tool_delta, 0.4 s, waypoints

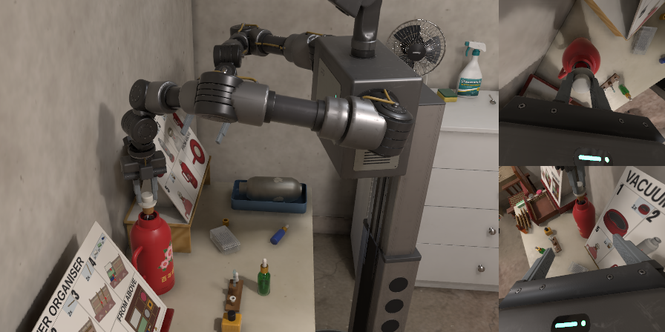R -136 732 1447, -34 61 -71, -90 -1 43, 110. L -266 799 1212, 1 100 0, 93 0 36, 32. Base. Camera 1955, 1 50 87, 100 -1 0

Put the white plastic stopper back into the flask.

R500500500 L500498512500500500468 B500500500
